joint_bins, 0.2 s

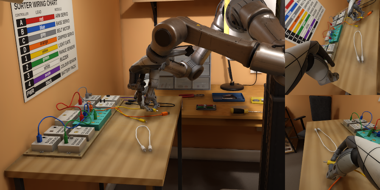R joints 29 19 -51 112 55 -66 23, 431 114 43, -45 30 -84, 55 84 0, 0, tips 18 39 121, 19 61 123, 7 48 68, -11 46 60. L joints -28 69 37 130 90 -70 -29, 400 519 223, 12 12 -99, -70 71 0, 10, tips 15 -32 134, 17 -69 135, 7 -47 80, -11 -43 71. Torso joints 760. Base. Camera 216 1546 545, 17 -94 -28, -99 -17 -4

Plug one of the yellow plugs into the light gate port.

131 128 126 137 113 120 140 1 128 128 128 128 128 128 128 128 128 128 128 128 128 128 128 128 128 128 128 25 128 128 128 128 128 128 128 128 128 128 128 128 128 128 128 128
